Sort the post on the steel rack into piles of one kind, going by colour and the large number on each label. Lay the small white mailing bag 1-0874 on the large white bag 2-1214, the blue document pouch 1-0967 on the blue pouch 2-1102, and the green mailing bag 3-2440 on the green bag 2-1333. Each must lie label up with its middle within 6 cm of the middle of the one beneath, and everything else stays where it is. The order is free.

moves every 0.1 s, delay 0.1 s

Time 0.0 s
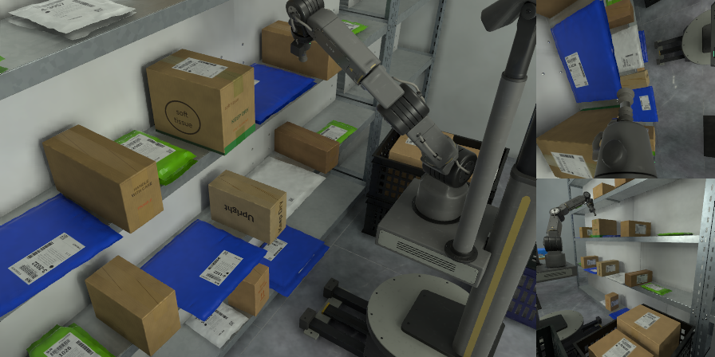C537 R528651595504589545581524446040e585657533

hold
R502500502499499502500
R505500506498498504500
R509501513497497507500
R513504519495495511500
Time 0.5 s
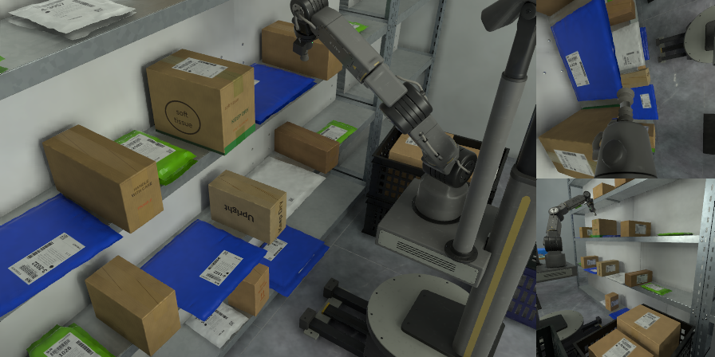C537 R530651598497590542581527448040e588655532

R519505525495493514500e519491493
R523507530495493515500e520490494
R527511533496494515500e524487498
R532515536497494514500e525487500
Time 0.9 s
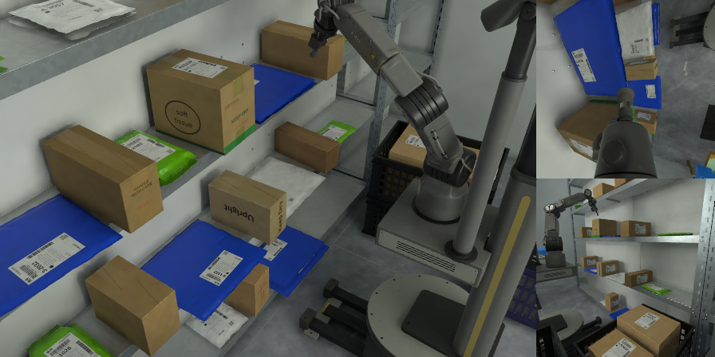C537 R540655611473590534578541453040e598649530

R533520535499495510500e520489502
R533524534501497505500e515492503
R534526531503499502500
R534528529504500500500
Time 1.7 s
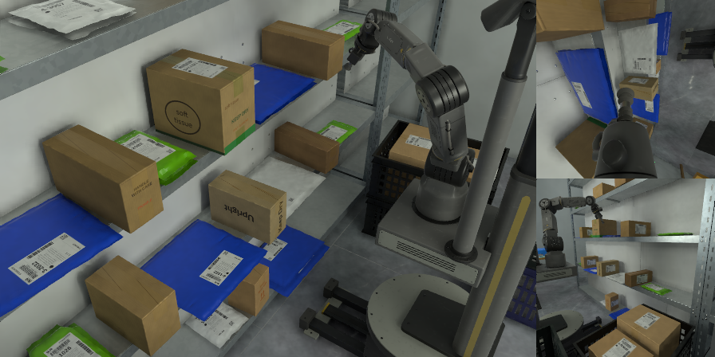C537 R570679636466586538579548462040e607644533

R533537518505499494500
R532538517505498494500
R532539516505498494500
R532539515505499495500
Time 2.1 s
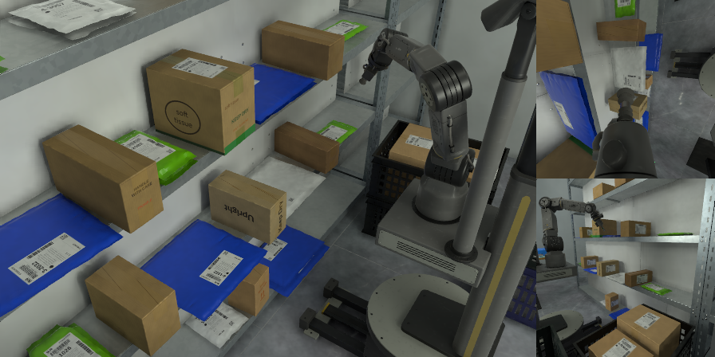C537 R584696644472585544584544467040e610642537

R532539515504499495500
R531540515504498495500
R528538513504498496500
R524532510503498497500
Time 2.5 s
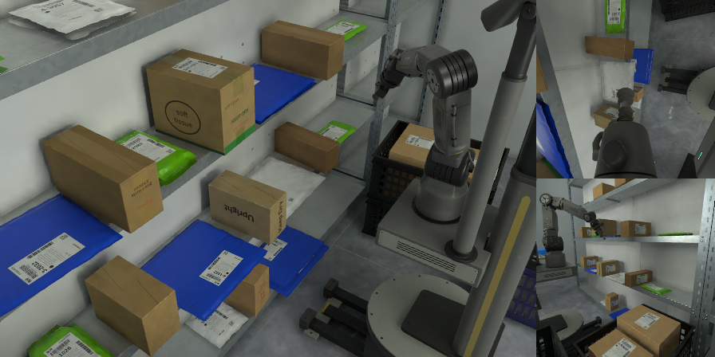C537 R598714650476584548587540472040e616637546

R517524508502499497500
R512517506
R507509503501500499500
hold
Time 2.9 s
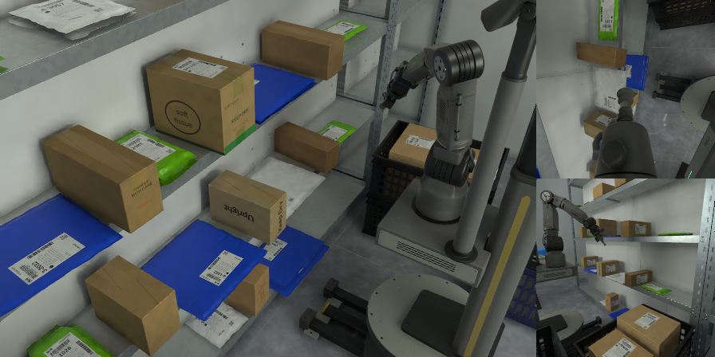C537 R604722653478584550589538474040e621635554

hold
R500500500
hold
B504500496
B513500487
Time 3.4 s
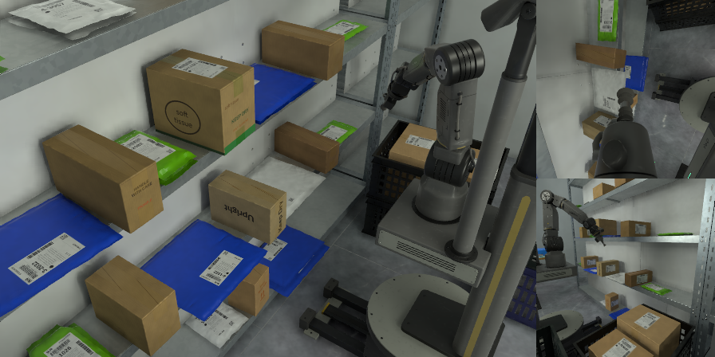C537 R604722653478584550589538474040e621635554

B526500475
B539501463
B550502453
B557504446
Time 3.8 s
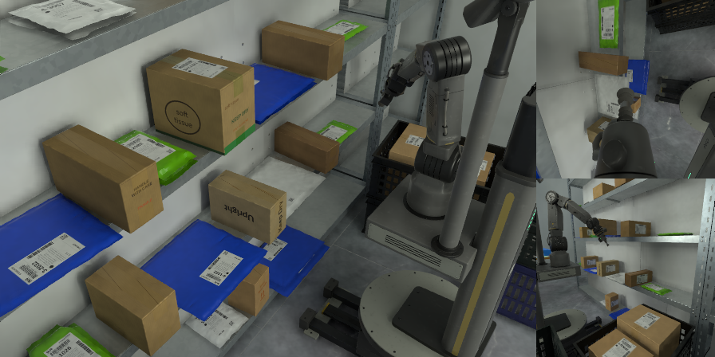C537 R602722664483584551586538467040e608635566

B560507443
B560510442
B557512444
B551512449
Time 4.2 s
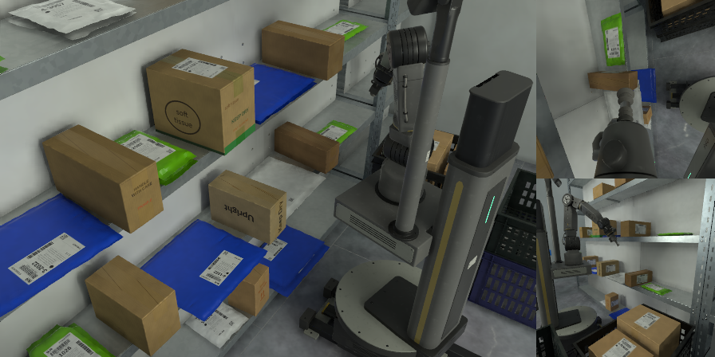C537 R598722683492584554579538452040e587635585

B542512458
B531511468
B520508479
hold
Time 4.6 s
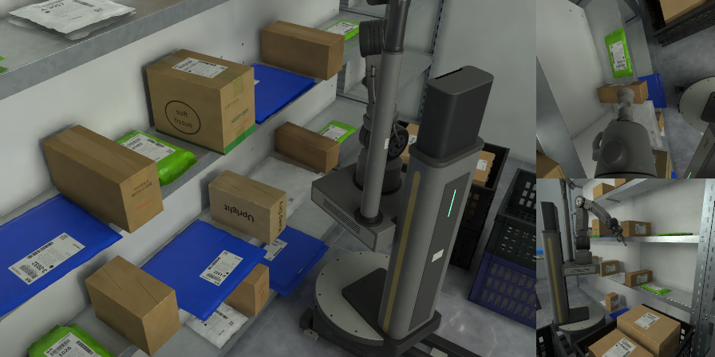C537 R596722694498584554573538443040e575635596

hold
hold
hold
hold
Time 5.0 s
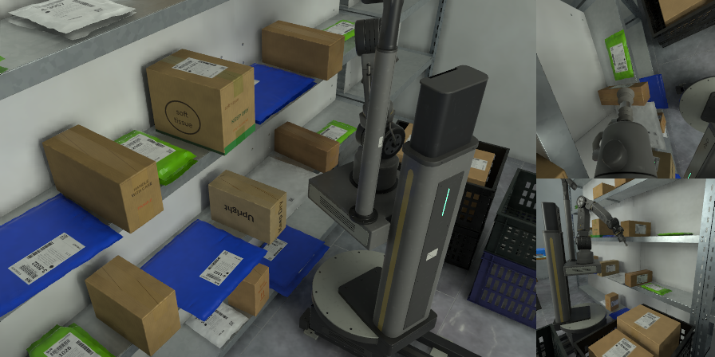C537 R597722695499584554572538442040e575635596

hold
R500498500
R500493500e500493500
R500485500e501484501
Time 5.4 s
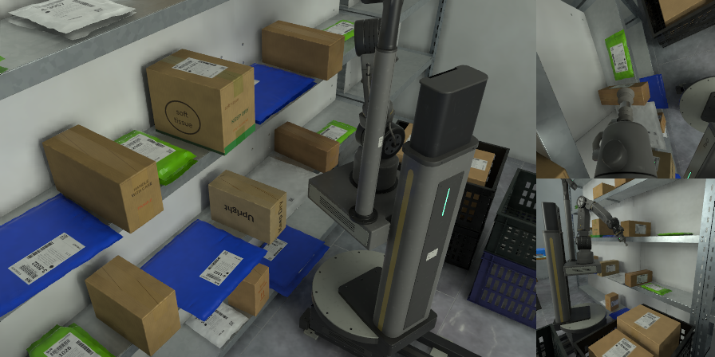C537 R597720695499584554572538442040e575635596

R500479500e500479500
R500475500e497480498
R500475500e497481498
R500479500e499480499
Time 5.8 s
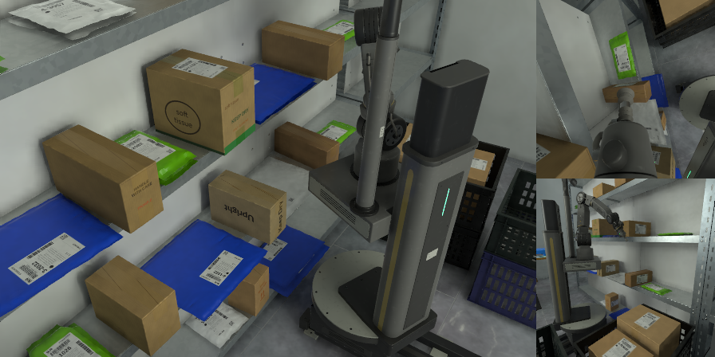C537 R597710695499584554572538442040e574626595

R500481500e501480501
R500480500e500480500
R500480500e500480500
R500481500e501480500
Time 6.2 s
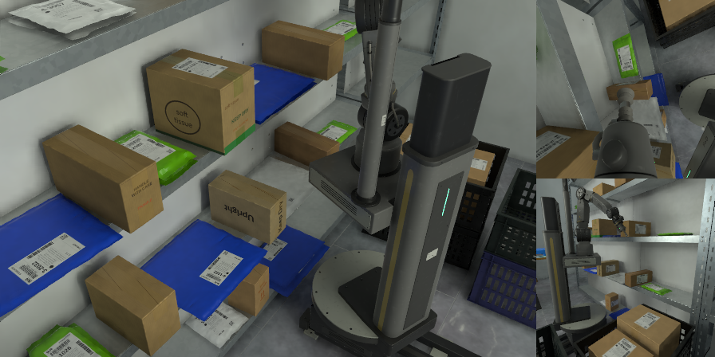C537 R597701695499584554572538442040e574617595

R500482500e501480501
R500484500e503479502
R500490500e505483503
Re503492502
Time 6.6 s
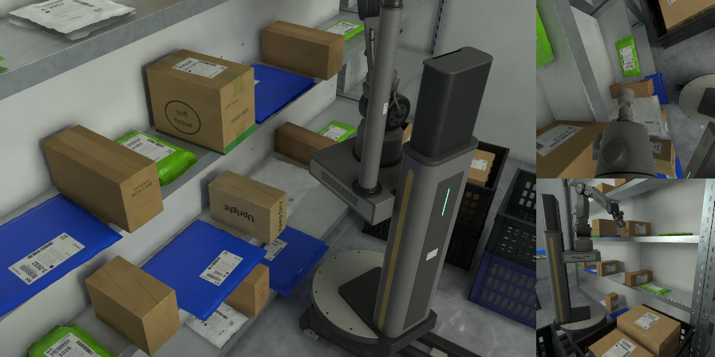C537 R597694695499584554572538442040e575608596

hold
hold
hold
hold
R504505506500500502500
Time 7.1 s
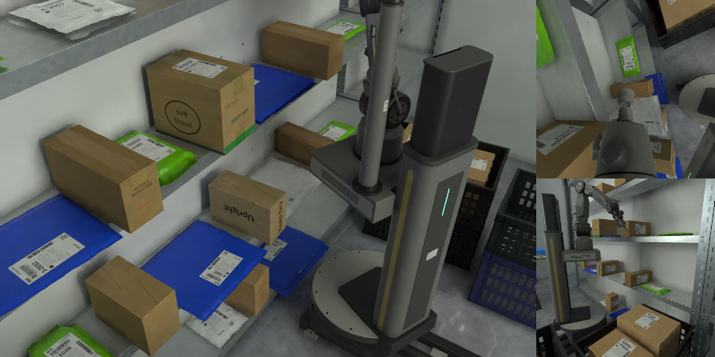C537 R597694695499584554572538442040e575608596

R508511514501500504500
R513519523502500506500
R515524530503501506500
R516527537504504505500
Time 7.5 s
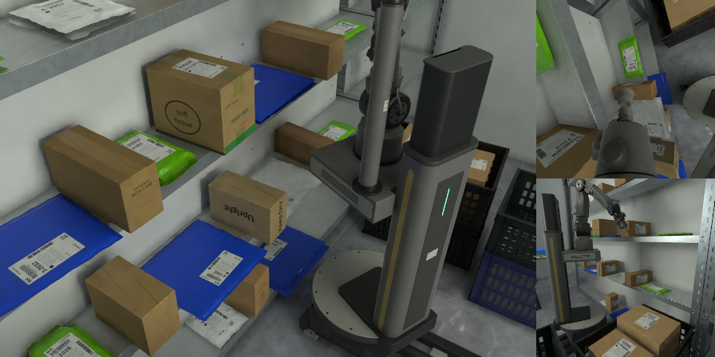C537 R601701702493583556569544443040e594607609

R514527540505507504500
R510523538505509501500
R507517534505510498500
R503509530504509498500
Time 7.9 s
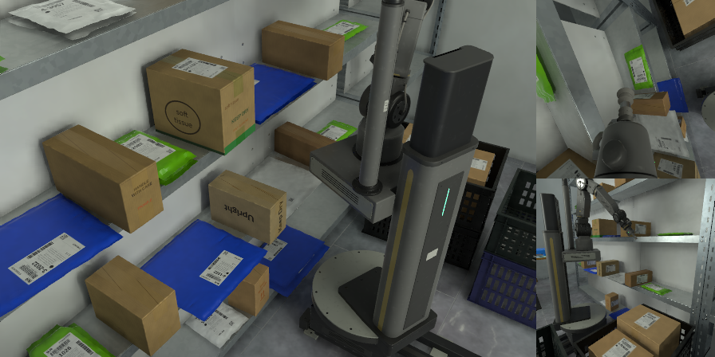C537 R607712719496579561561550439040e606613627

R502502526503509498500
R502497524502508499500
R500493524501508500500
R500489526500508501500e462506515
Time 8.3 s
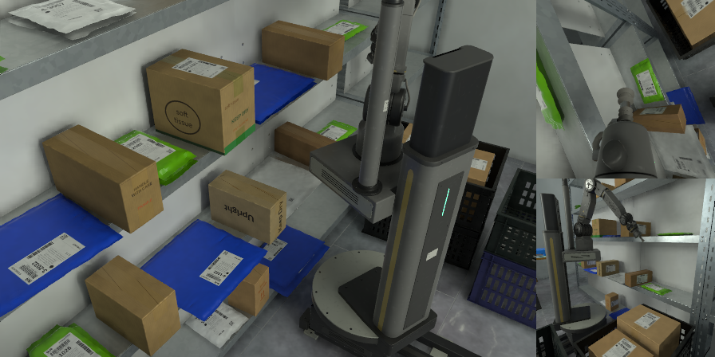C537 R608712730506577564554552433040e596615636

R497484527499507502500e459508514
R494476531497507504500
R490470535494507505500
R483471534491507506500
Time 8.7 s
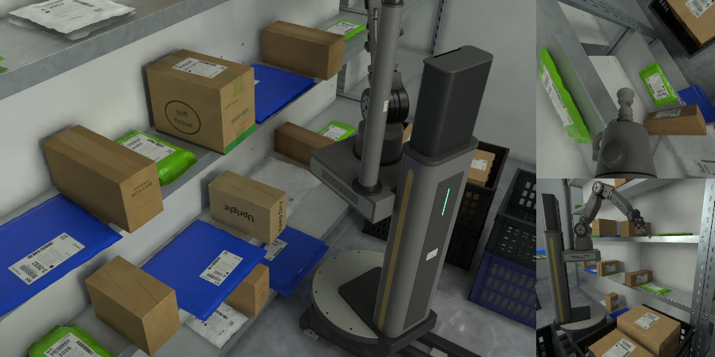C537 R606704743508579560544552426040e579620643

R479475532489507507500e471524525
R475480530487506507500
R472486528486505506500
R474492524486504506500
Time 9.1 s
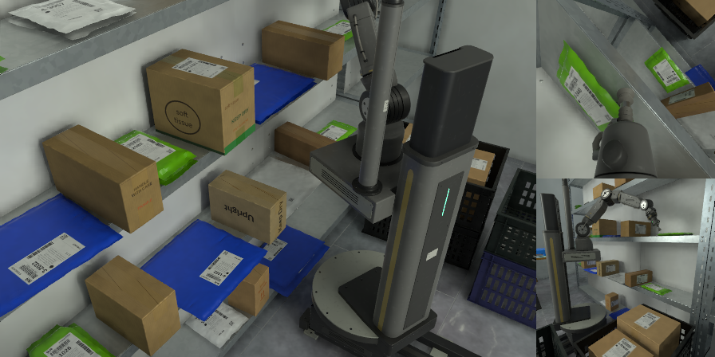C537 R596694757505589545531541414040e569632655

R474497521486504506500
R476497517486504506500
R479496514487503506500
R485499509490502505500
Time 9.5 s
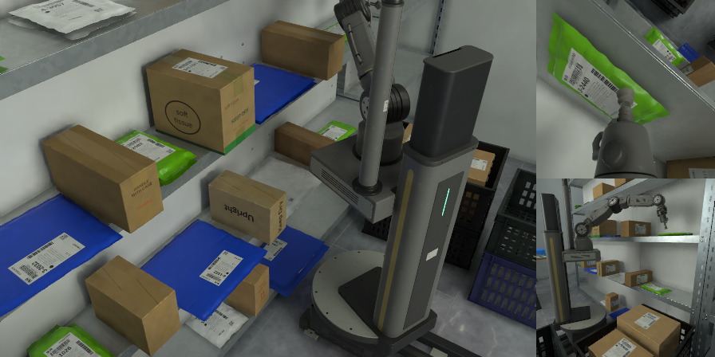C537 R585692766499597524522524405040e574649669

R490504505493502504500
R494509502496501503500
R498511501
R500507500
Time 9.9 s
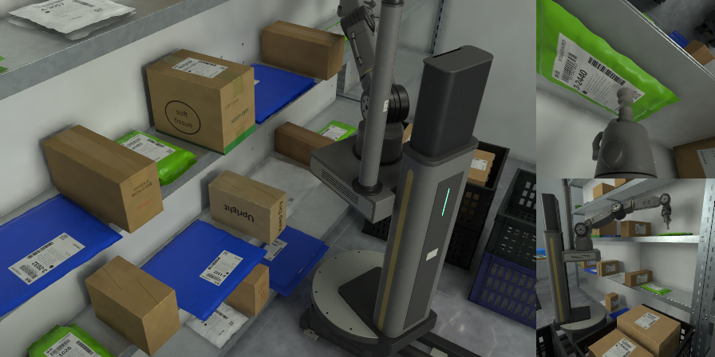C537 R582694768495599515519516403040e578656674

R500502500
hold
hold
R500501500500500500460
R500502500
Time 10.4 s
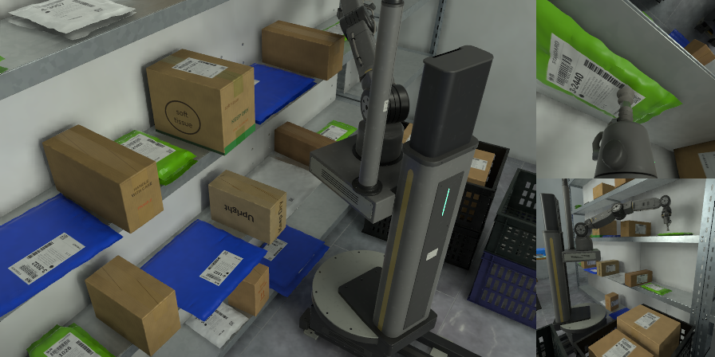C537 R582696768494599515519516403040e578656674

R500503500
R500504500
R500503500
R500502500
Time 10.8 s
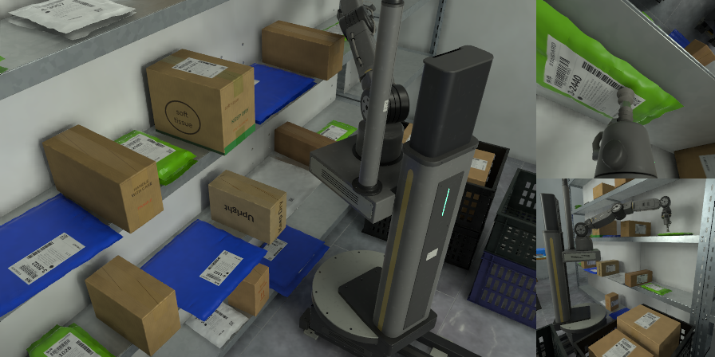C537 R582697768494599515519516403000e577656674

R500502500
hold
R500502500
hold
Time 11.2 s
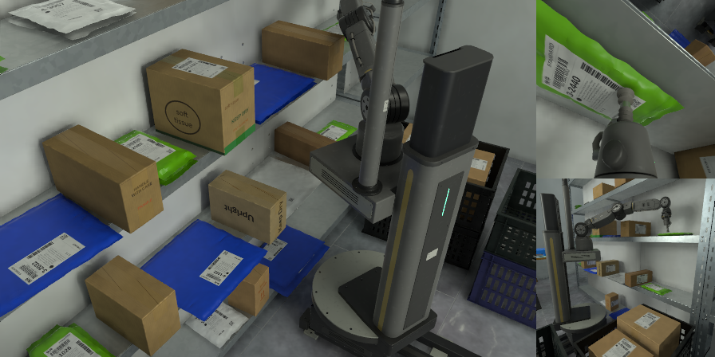C537 R582698768494599515519516403000e577656674

R500501500
R500502500
hold
R499501500
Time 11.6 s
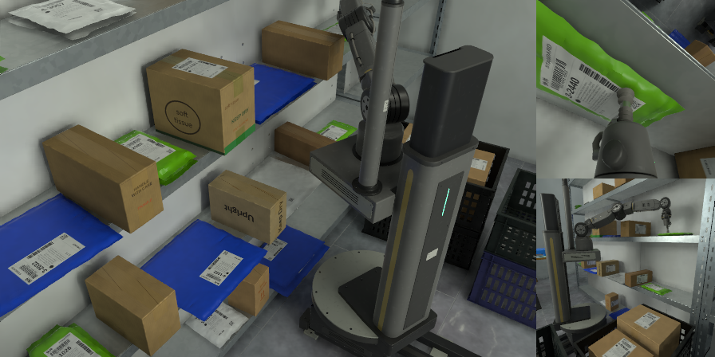C537 R582698768494599515519516403000e577656674

R500502500
R500502500
R500500500
hold
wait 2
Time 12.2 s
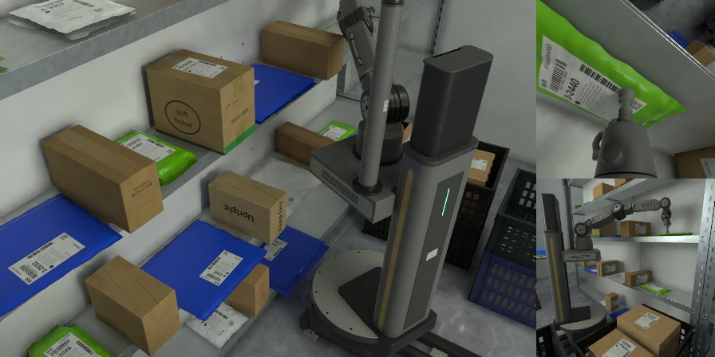C537 R582699768495599515519515403000e577656674

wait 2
R500491500
R501481500501500500500
R504474498505500499500
R509472495510500498500
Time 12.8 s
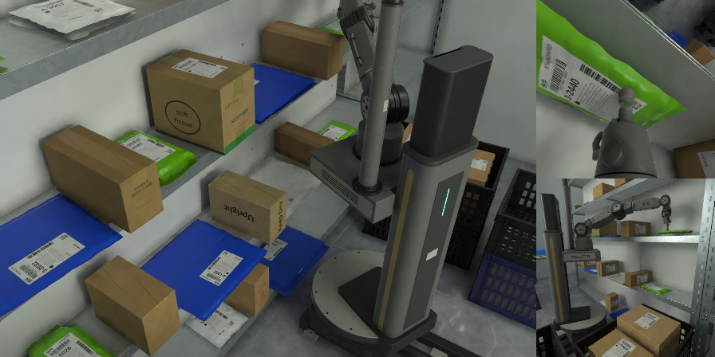C537 R583692768495598517519518404000e577653672

R515473489513500497500
R522476483514500497500
R530480476513499496500
R536483471513499495500
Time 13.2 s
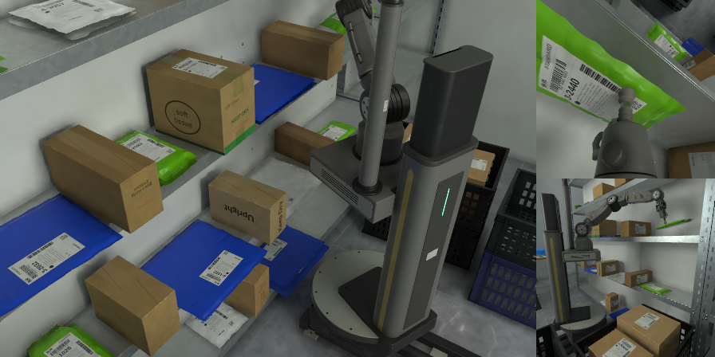C537 R592682760500593536521536409000e571634658

R538488467512499495500
R539491464510499495500e511466460
R540494463507500494500
R539496463506500494500e510479468
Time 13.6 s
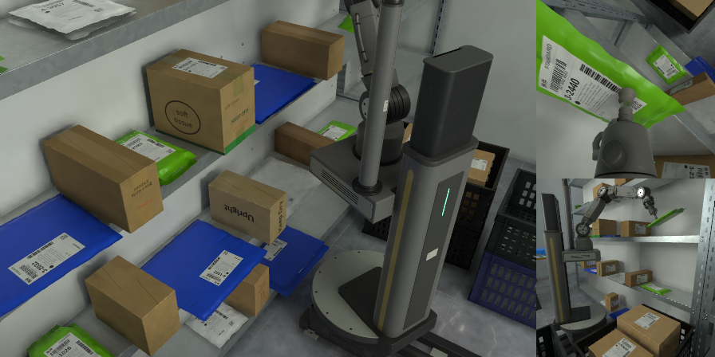C537 R609678745507586550526547416000e574619640

R533498467505499495500e509484473
R527499473503500496500e511487478
R521499481502500497500e510491484
R513499487
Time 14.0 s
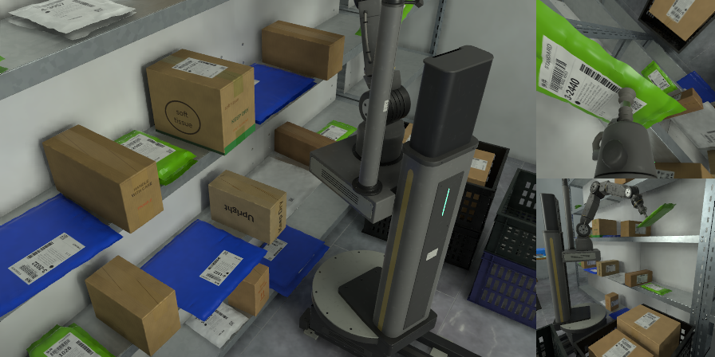C537 R621677733512583555530550419000e578613630

R506499493501500499500
hold
hold
hold
hold
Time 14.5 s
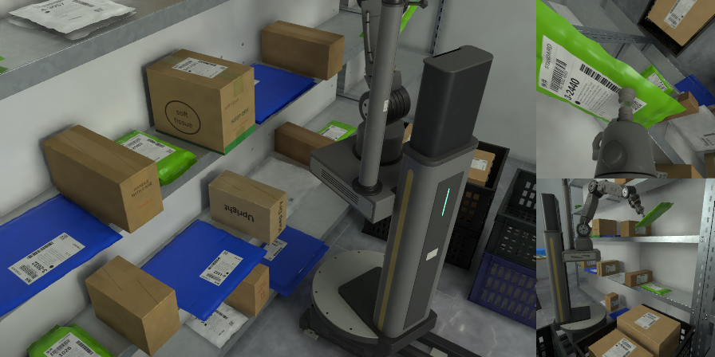C537 R623677731512582555530550419000e579613628

R500501500
R500504500e501505500
R500508500e501509500
R500510500e501512499
R500513500e500514500
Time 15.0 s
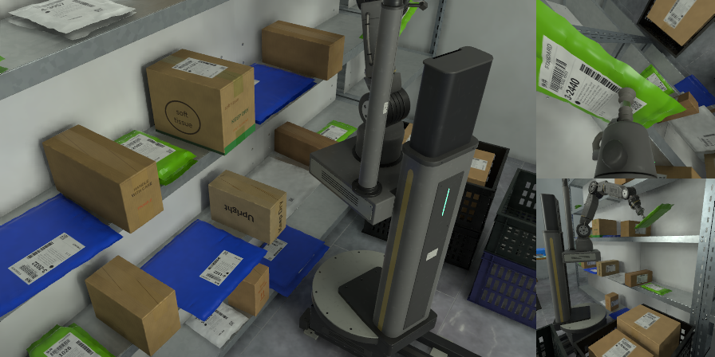C537 R623680731512582555530550419000e579616628

R500517500e500517500
R499520500e501519500
R500522500e501520500
R500524500e501520501
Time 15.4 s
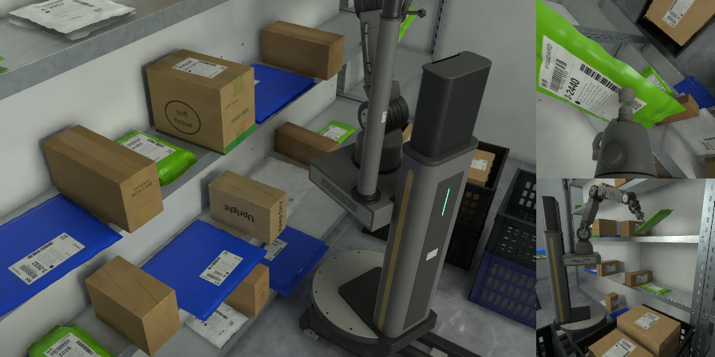C537 R623688731512582555530550419000e579624629

R500522500e500520500
R500520499e500520499
R500520499e501520499
R500520500e501520500
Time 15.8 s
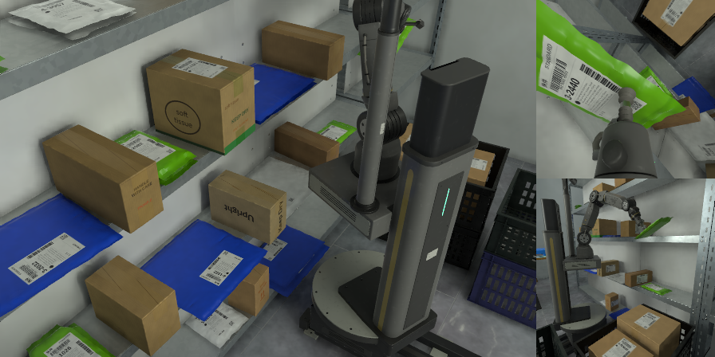C537 R623698731512582555530550419000e579633629

R500520500e501520500
R500518500e501520499
R500518500e501520499
R500520500e500520500
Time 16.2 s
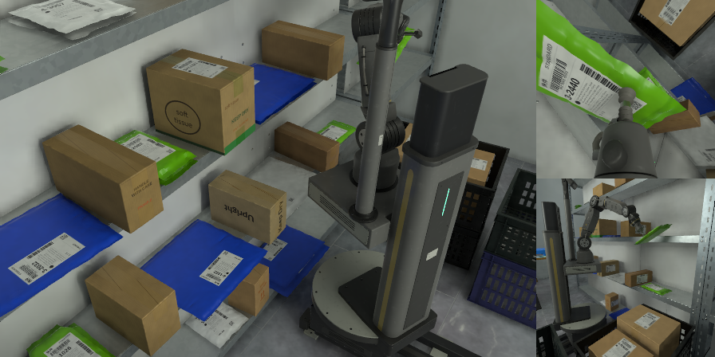C537 R623707731512582555530550419000e579642629

R500520500e500520500
R500519499e501520499
R500520499e501520499
R500520500e501520499
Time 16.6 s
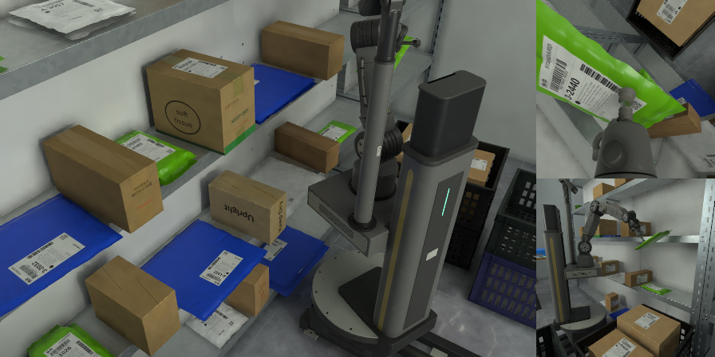C537 R623716731512582555530550419000e579651629

R500520500e501520500
R500520500e500520500
R499520500e500520500
R500519500e501520499
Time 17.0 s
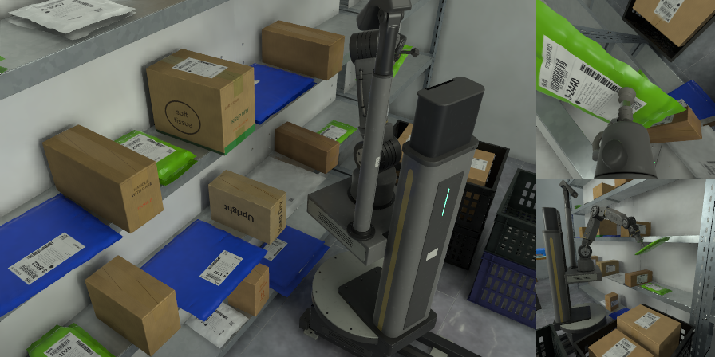C537 R623725731512582555530550419000e579660629

R500518499e501520499
R500518500e501520499
R500520500e501520500
R500520500e501520500
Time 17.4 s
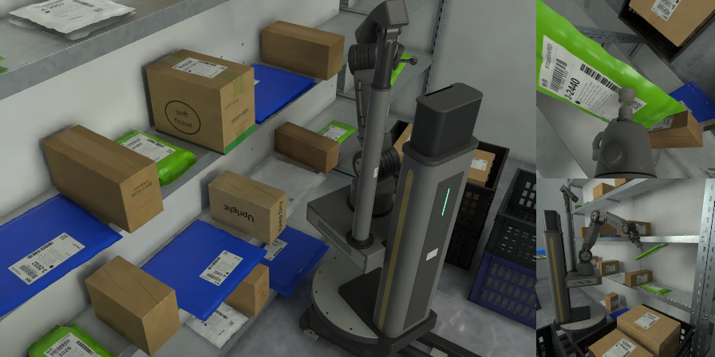C537 R623734731512582555530550419000e579669629

R500519499e500520499
R500520500e500520499
R500520500e501520500
R500520500e501520499
